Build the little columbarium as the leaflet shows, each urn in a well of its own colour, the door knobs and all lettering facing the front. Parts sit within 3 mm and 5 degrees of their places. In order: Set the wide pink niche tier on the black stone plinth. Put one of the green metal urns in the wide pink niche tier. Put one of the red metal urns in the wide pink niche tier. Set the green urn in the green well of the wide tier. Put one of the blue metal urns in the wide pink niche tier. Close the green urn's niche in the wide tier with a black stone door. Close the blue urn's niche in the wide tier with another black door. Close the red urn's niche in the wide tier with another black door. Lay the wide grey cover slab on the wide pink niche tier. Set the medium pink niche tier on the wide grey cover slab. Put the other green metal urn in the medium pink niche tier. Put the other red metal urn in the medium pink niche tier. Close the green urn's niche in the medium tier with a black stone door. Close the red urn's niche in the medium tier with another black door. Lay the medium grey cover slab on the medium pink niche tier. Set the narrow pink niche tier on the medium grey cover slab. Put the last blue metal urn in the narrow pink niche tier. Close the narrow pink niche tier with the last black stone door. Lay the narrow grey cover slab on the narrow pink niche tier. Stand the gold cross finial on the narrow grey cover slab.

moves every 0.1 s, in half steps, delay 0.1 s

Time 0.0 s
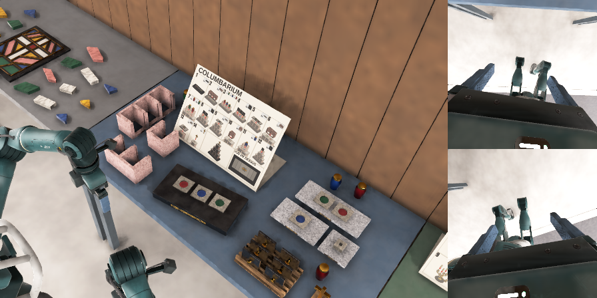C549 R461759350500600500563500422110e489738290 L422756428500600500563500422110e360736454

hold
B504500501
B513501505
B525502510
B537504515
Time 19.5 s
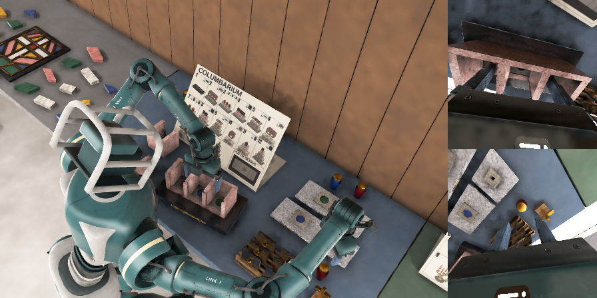C549 R587788403500600500533500406051e534750354 L494802476500600500586500449106e446734532

L498430502
L494428506500500500496e476472495
L483440525
L473458547500502500495
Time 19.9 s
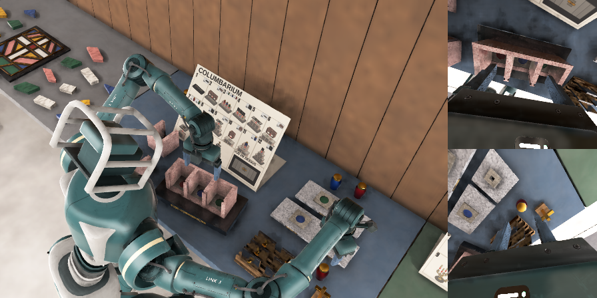C549 R587788403500600500533500406051e534750354 L493787477500600500586500449102e442729531

L469478562
L466492566500502500496
L464498568e442514539
L462498568502502502495
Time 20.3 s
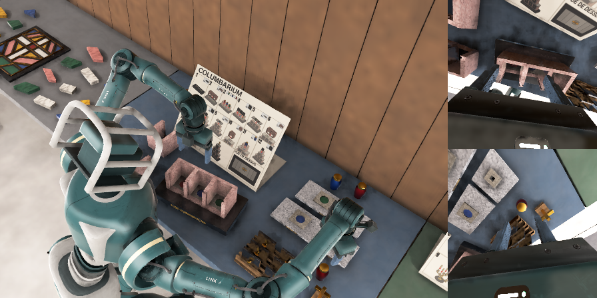C549 R587788403500600500533500406051e534750354 L486782491501600500585499448093e431731539

L462498566
L462500566500502500495
L464498568500502500500
L466496570500502500496e441522521
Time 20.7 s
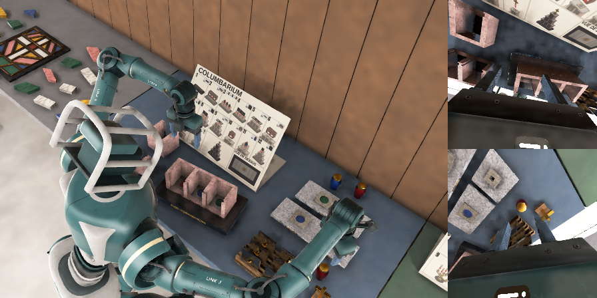C549 R588788403500600500533500406051e534750353 L478782506500600500585499447083e417735547

L468496570
L466496572502502500495
L472498571
L478500573500502502496
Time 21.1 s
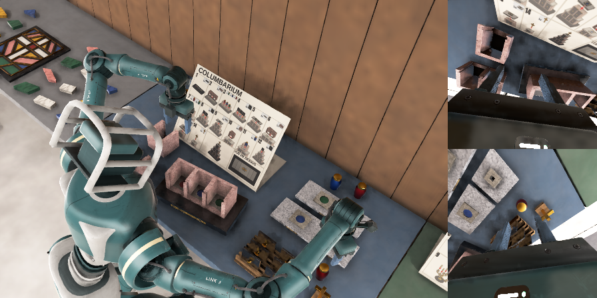C549 R587788403500600500533500406051e534750354 L470781521501600500584499445074e404741551

L482502575500502502500e464520506
L484502575502502500497
L488502575
L494506576500502500497
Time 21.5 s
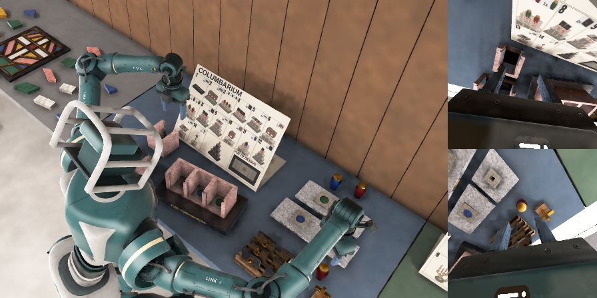C549 R587788403500600500533500406051e534750354 L466781537500600500583500444067e396747553

L500506578
L504504576502502500497
L508506579
L512508579
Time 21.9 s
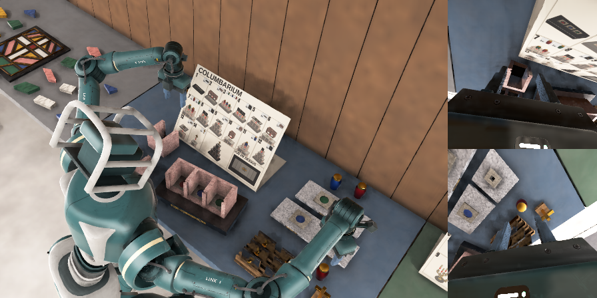C549 R587788403500600500533500406051e534750354 L467783555500600500582500443061e394750554

L514510577500502500500e516496501
L514510575500502500495
L514508577502502500500
L514510577502502500497
